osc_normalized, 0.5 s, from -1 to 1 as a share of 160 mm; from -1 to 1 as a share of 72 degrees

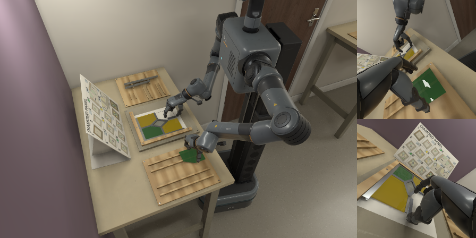R 396 -41 33, 25 2 -97, 96 8 26, 38, tips 17 9 123, 27 84 124, 6 44 75, -13 40 67. L 333 237 51, 10 -1 -99, -20 98 -3, 95, tips 16 9 123, 29 -101 125, 6 -103 125, -13 -40 66. Base. Camera 539 942 1061, -12 -67 -73, -98 18 0

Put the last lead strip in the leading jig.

[0.021, -0.096, 0.004, 0.000, 0.000, 0.000, 0.21, 0.000, 0.000, 0.000, 0.000, 0.000, 0.000, 0.000, 0.000, 0.000, 0.000, 0.000, 0.000, 0.000, 0.000, 0.000, 0.000, 0.000, 0.000, -0.98, 0.000, 0.000, 0.000, 0.000, 0.000, 0.000, 0.000, 0.000, 0.000, 0.000, 0.000, 0.000, 0.000, 0.000, 0.000]
